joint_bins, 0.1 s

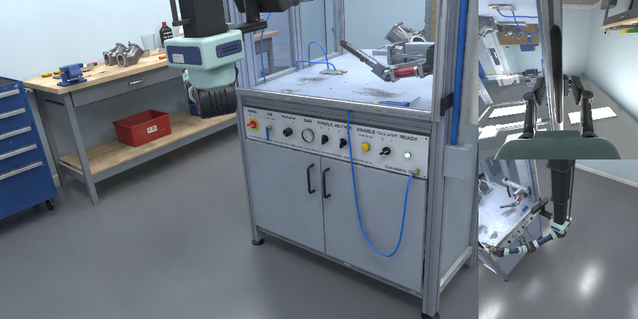R joints -60 76 46 -62 -60 49, 548 579 1162, 98 16 -9, -16 99 -1, 47. Torso joints 64. Base. Camera -841 -997 1437, 62 68 -38, 70 -70 -12

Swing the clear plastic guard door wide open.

128 129 125 128 129 129 123 128 128 128 128
